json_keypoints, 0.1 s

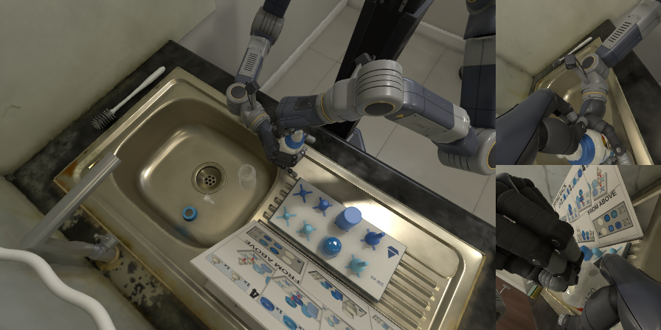R 440 90 232, -46 88 -10, 89 46 -1, 13, tips 20 12 124, 20 41 108, 5 37 102, -10 35 101, -28 95 107. L 449 33 291, 8 -4 -100, -32 94 -7, 0, tips 27 -57 114, 18 -55 124, 5 -53 123, -10 -43 55, -22 -42 51. Base. Camera 748 197 835, -28 -30 -91, -66 75 -4
{"right": {"points": [494.6, -16.2, 244.4, 425.1, 82.3, 232.3, 454.1, 97.2, 231.9], "thumb": [19.9, 11.5, 124.1], "index": [20.3, 40.8, 107.9], "middle": [5.3, 37.5, 102.4], "ring": [-10.0, 35.4, 100.5], "little": [-27.9, 94.9, 107.1]}, "left": {"points": [439.5, 38.0, 410.2, 446.1, 42.6, 290.0, 452.6, 23.7, 291.3], "thumb": [27.3, -56.5, 114.4], "index": [17.8, -54.9, 124.0], "middle": [5.2, -53.3, 123.0], "ring": [-10.4, -43.4, 55.5], "little": [-22.1, -41.9, 50.7]}, "base": [0.0, 0.0, 0.000]}

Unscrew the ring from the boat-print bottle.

{"right": {"points": [495.5, -20.8, 243.2, 432.7, 81.5, 232.7, 451.0, 90.7, 232.6], "thumb": [17.5, 16.9, 124.3], "index": [20.2, 31.9, 101.9], "middle": [6.1, 34.4, 96.8], "ring": [-9.4, 29.9, 93.3], "little": [-27.8, 95.0, 107.3]}, "left": {"points": [440.6, 40.6, 410.1, 447.4, 45.8, 290.0, 453.9, 27.0, 291.2], "thumb": [19.2, -51.5, 115.4], "index": [20.8, -49.9, 123.0], "middle": [5.2, -47.3, 120.0], "ring": [-10.4, -44.3, 53.5], "little": [-22.0, -42.9, 49.0]}, "base": [-0.1, -0.1, 0.000]}
